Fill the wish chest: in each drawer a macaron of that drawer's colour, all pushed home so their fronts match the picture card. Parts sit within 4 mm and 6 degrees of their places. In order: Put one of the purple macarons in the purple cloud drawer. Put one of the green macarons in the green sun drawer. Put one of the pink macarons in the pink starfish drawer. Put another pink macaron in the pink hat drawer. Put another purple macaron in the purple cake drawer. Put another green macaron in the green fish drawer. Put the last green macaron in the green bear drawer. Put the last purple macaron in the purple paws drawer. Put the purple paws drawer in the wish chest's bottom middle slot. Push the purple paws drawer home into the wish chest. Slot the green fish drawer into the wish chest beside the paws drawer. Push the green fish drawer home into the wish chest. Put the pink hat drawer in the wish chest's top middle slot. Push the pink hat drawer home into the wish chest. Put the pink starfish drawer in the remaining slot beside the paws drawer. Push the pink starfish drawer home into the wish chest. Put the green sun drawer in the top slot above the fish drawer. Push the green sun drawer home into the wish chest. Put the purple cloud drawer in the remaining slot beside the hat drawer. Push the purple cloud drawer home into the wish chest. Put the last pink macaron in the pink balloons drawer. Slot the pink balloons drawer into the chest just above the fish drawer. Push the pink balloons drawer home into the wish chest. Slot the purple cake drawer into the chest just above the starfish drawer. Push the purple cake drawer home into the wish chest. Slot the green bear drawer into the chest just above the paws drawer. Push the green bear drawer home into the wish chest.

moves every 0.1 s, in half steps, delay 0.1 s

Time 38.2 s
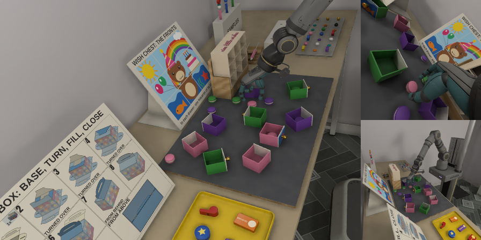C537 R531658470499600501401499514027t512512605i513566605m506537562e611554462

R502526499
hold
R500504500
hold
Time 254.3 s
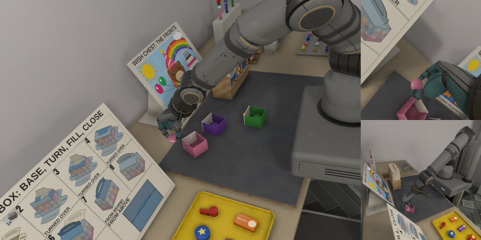C537 R466645422500600500423500564014t513520605i513558605m505537555e544550382

R520498511500548500500
R522498512500548500500
R522500512502548499500
R524500512502548499500
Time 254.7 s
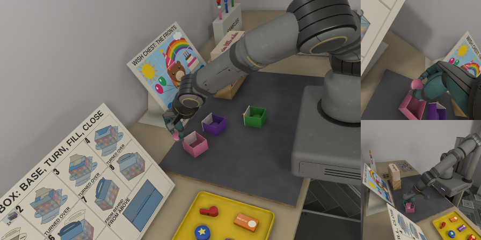C537 R469645424500600500441500581014t513520605i513558605m505537555e545556373

R524500512502548499500
R524500512500548500500
R522500512500548500500
R524500512500548500500
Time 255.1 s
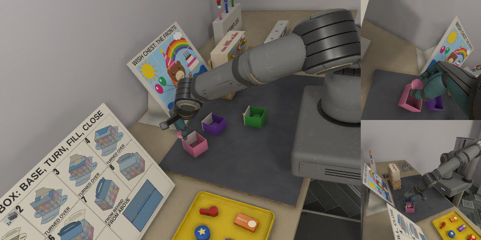C537 R473645425500600501464499593014t513520605i513558605m505537555e546563367

R522498512500548500500
R524498512500546500500
R522498512500546500500
R522502512500544500500
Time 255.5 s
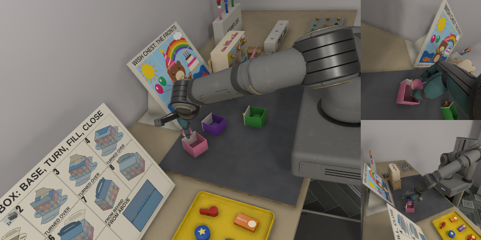C537 R476645427500600501489499599014t513520605i513558605m505537555e545568364

R518512512499538498500
R513522511499528498500
R508532508
R505534503500508500500
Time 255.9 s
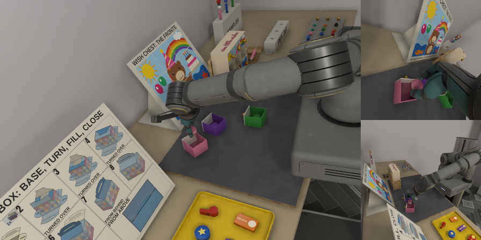C537 R479646428500600501510499600014t513520605i513558605m505537555e542571364

R502526501
hold
R501506502
hold
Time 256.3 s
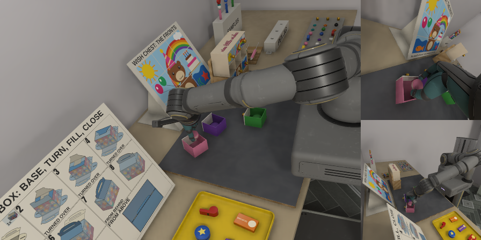C537 R480651428500600501513499599014t513520605i513558605m505537555e541574364

hold
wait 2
R501504502
R499508502
R499512502
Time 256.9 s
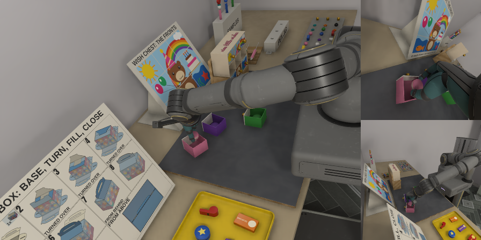C537 R480651429500600501513499599014t513520605i513558605m505537555e541574364

R499514502
R499514502
R499516502
R501514502498500501500
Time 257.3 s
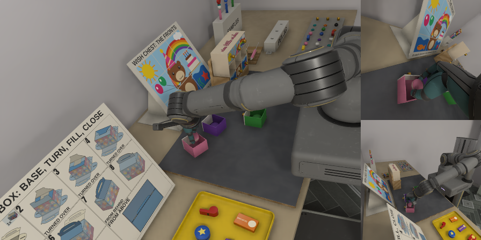C537 R480653429500600501513499599014t513520605i513558605m505537555e540575364

R501512502t502508498m500501499
R501508502
Rt501504499i500496499
Rt499500500i500499500m500499501
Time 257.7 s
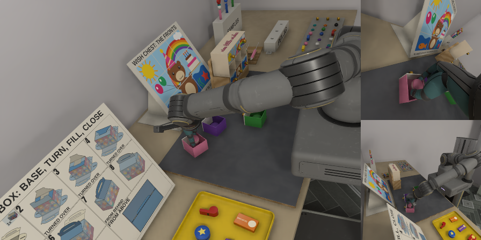C537 R480655429500600500513500599015t514520605i513558605m505537554e540576364

Rt499499500i500501500m500499501
Rt499498500i500502500
Rt499498500i500502500
Rt500498500i500502500
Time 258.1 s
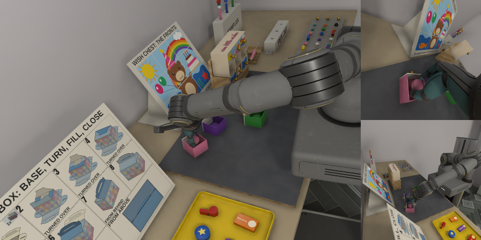C537 R480655429500600500513500599017t513518605i513559605m505537555e540576365

Rm500500501
Rm500500504
Rm500500505
Rm500500505
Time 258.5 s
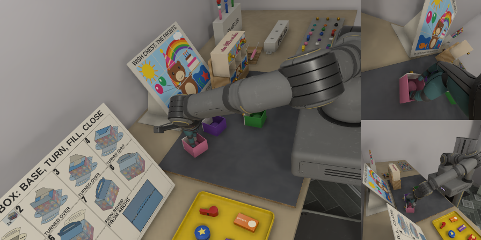C537 R480655429500600500513500599020t513517605i513561605m505537556e540576365

Rm500500504
hold
hold
R501488502
R501476502
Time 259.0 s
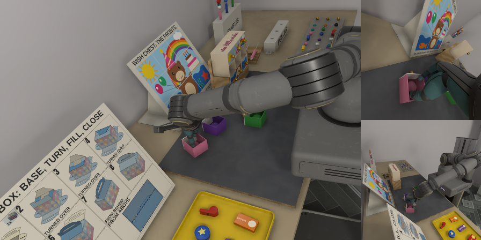C537 R480655429500600500513500599020t513517605i513561605m505536562e540576365

R501460502e510488497
R499454502499502498500i500501500
R499458502499506496500m500500501
R497470505498512494500t500499500i500502500
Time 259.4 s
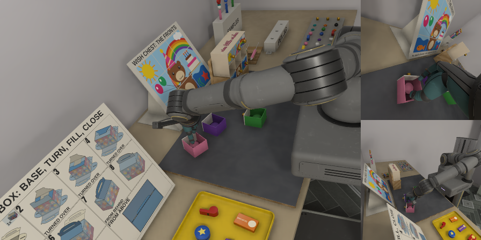C537 R480651429500600500514500599020t513517605i513561605m505536562e541574364

R494482510496522493500
R491492513493530490500t500498500i500502500
R490496515492538488500t500498500
R490500515492540486500t500497500i500502500
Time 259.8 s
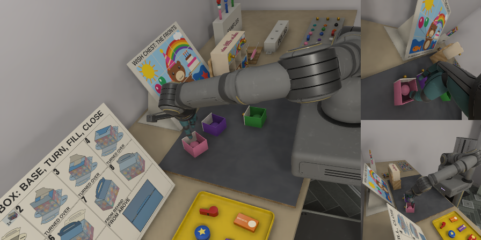C537 R479647429503600498523501597022t513516605i513563605m505536562e538574367

R490500517492542486500i500502500
R490500517490542486500t500498500i500502500
R489500520490542486500t500498500i500502500
R490502517490542486500t500498500i500502500
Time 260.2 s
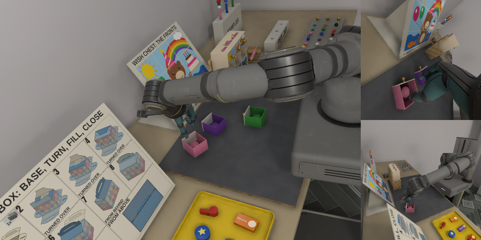C537 R478647431510599493543502590025t513513605i513566605m505536563e531577374

R490502517492542486500t500497500i500502500
R490502517492542486500i500502500
R490502517492542486500t500498500i500502500
R490502517490540486500t500498500i500502500
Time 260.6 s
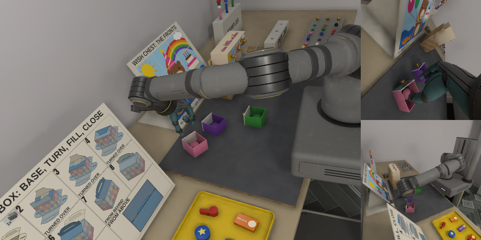C537 R476647434516598485565502576029t512510605i513568605m505536563e522582387

R492502515490536488500i500502500
R493500512493532490500t500498500
R494500510494524493500
R496500507496518495500
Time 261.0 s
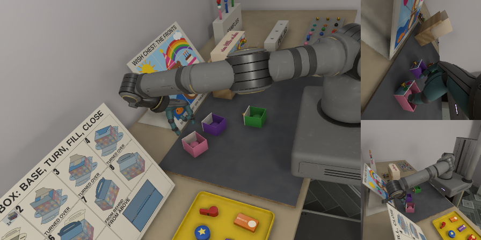C537 R475648435518596478577500564032t512509605i513570605m505536563e519586396

hold
hold
hold
hold
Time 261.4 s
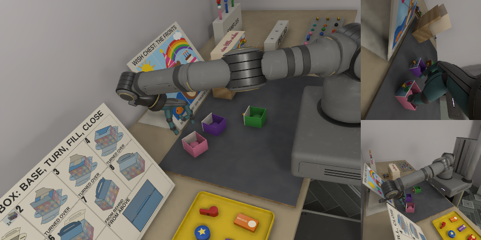C537 R474648436519595475582499558032t512508605i513570605m505536563e517588401

hold
Ri500502500
Rt500495501i501506501m499501510
Rt500489500i503513500m498512529
Rt501484499i504515499m498537540
Rt501486498i504513498m499549532
